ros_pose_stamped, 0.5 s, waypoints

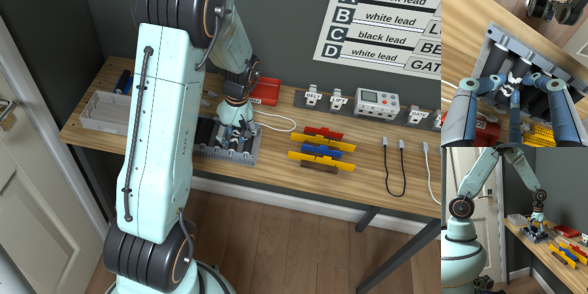R 345 -202 829, 0 0 -100, 34 94 0, 28, tips 0 -24 145, 18 11 144, -17 11 145. Base. Camera -276 -68 1612, 60 -10 -80, -12 -99 3
pose: {position: {x: 0.3452, y: -0.2018, z: 0.8291}, orientation: {x: -0.171, y: -0.985, z: -0.001, w: 0.002}}
gripper: {position: 0.0282}
thumb: {thumb_x: 0.0000, thumb_y: -0.0245, thumb_z: 0.1451}
index: {index_x: 0.0182, index_y: 0.0113, index_z: 0.1443}
middle: {middle_x: -0.0171, middle_y: 0.0111, middle_z: 0.1449}
base: {forward: 0.0000, left: 0.0000, turn_left: 0.000}

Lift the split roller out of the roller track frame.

pose: {position: {x: 0.3453, y: -0.2011, z: 0.8526}, orientation: {x: -0.172, y: -0.985, z: -0.001, w: 0.003}}
gripper: {position: 0.0048}
thumb: {thumb_x: 0.0000, thumb_y: -0.0128, thumb_z: 0.1411}
index: {index_x: 0.0067, index_y: 0.0043, index_z: 0.1391}
middle: {middle_x: -0.0044, middle_y: 0.0026, middle_z: 0.1385}
base: {forward: -0.0002, left: 0.0000, turn_left: 0.000}
